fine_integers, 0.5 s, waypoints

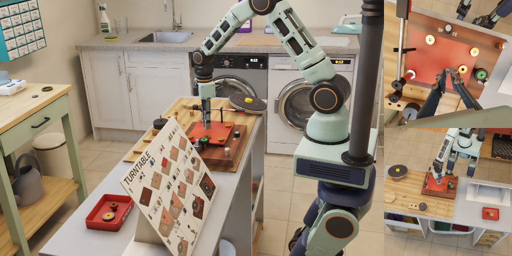R 514 -95 118, -1 0 -100, -64 77 1, 14. Base. Camera -154 1291 803, 43 -80 -42, -89 -45 -6
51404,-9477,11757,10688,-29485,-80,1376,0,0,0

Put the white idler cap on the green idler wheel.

48603,-518,13666,10694,-29468,-82,16,3,-23,-1
